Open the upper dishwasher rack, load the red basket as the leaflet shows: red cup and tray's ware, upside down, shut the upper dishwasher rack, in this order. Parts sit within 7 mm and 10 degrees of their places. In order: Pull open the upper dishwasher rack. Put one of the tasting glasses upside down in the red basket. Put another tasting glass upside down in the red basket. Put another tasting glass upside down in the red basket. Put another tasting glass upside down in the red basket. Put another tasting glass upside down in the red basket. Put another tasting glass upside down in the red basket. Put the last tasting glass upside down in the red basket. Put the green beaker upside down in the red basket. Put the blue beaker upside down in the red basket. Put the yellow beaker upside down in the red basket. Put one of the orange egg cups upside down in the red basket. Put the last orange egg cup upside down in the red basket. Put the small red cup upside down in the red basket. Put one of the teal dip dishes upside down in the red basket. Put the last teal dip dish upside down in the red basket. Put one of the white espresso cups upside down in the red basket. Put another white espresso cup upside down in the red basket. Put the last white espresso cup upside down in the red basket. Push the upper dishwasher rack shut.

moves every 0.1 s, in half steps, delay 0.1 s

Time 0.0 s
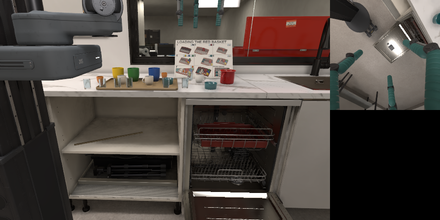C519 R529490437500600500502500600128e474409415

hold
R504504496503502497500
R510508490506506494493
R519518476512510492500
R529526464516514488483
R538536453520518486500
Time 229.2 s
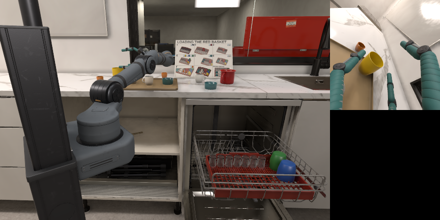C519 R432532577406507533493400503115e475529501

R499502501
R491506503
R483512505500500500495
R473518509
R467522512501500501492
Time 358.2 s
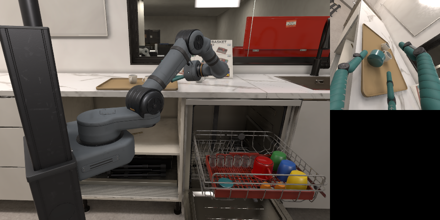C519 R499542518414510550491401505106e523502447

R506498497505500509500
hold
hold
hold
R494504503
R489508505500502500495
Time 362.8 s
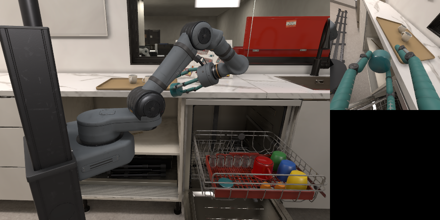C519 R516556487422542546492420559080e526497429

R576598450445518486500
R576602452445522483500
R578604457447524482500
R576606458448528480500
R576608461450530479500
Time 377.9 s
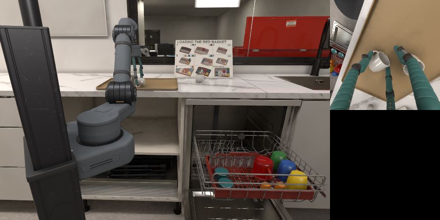C519 R456556539507600496404508527073e455496484

R511470497514498547503
R516472496518498557500
R517476495522498564506
R517480495524498569500
R521480493525498570507
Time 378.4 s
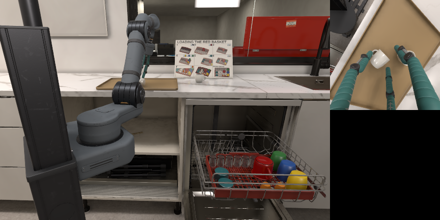C519 R459549538464593508410463524079e474492474

R527484494524500569500
R534488490524500566500
R543494487524500563500
R550500486522502561500
R551504484520502556500
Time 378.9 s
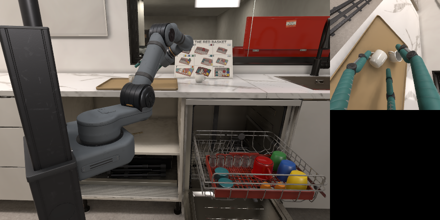C519 R467545535418552524449414509086e499497467

R547506486516502546500
R536506488512500530500
R523504492507500519500
R510502496503500509500
hold
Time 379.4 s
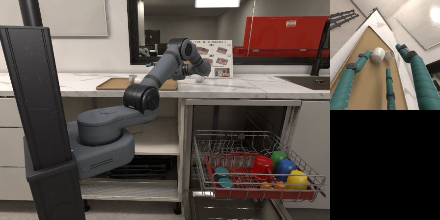C519 R478547532406515529484401497086e515510467

hold
hold
hold
R493504501
R487508504500500500494
R476512506
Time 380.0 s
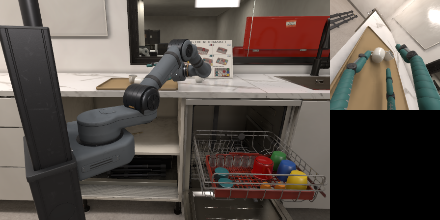C519 R477547532405514529484401496086e516511467

R467516509499500499490
R462518512
R463520510
R470520509
R477516508
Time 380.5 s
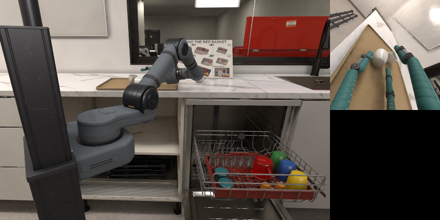C519 R468552534405514529484401497076e511510470

R487510504
R493506501499500499460
R499502501499500499460
R499502501500500500460
R500502500500500500460
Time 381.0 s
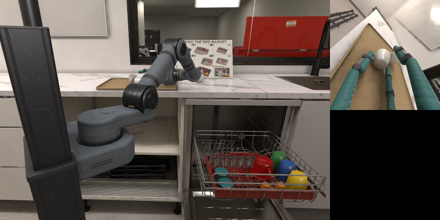C519 R466554535405515529484401497067e510510472

R500500500500500500460
R500500500500500500460
R500500500500500500460
R500500500500500500460
hold
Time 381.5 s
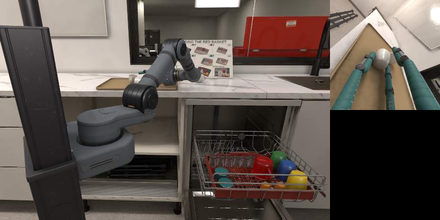C519 R465554535405515529484401497060e510510472

hold
R501492499
R503480497
R506464492
R510452488
R510456488
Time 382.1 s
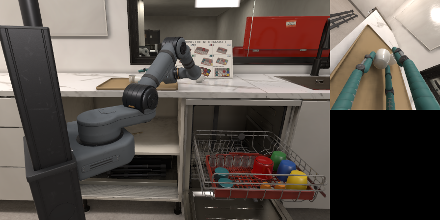C519 R466550534406515529483401497060e509508470

R509468492
R504484496
hold
hold
hold
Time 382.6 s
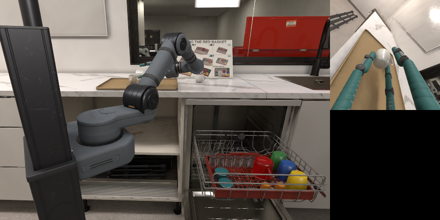C519 R468543532405515529483401497060e509504467

hold
hold
R507494487
R515488472
R531482448501502499500
R544482430503500494500
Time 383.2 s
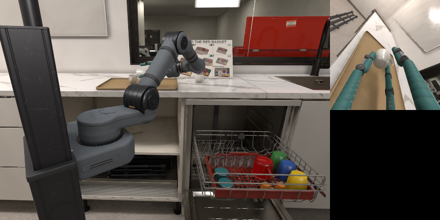C519 R470541528406515530484401497060e510503465

R560486412504498490500
R572496401505498487500
R582510403507498485500
R586524407510496482500
R590538415509494478500
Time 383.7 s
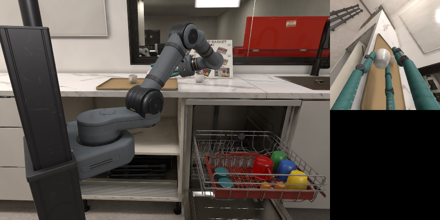C519 R489541504408524532472404492060e517497446

R593548420509494475500
R592558426511496473500
R594566430513496471500
R595572435514494468500
R594574439512492466500
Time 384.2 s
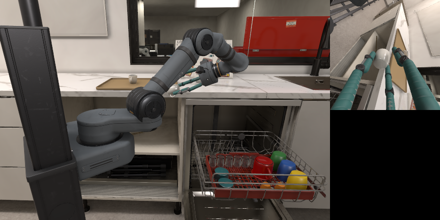C519 R514555484415542532450416480060e529502432

R592580446511490465500
R592584449512490464500
R593586453512488461500
R593588456512488458500
R592592460511484456500
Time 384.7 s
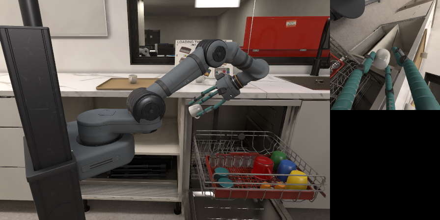C519 R539578470429564530429439464060e539511425

R591596463511482454500
R591598468510480449500
R593598473508478448500
R591600477504474446500
R591604483501470443500
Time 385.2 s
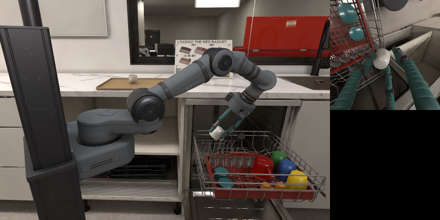C519 R563604461456586526420476445060e544518421

R585606488499466441500
R582600494497464439500
R571588499494466445500
R558572503493470452500
R540550504494478464500
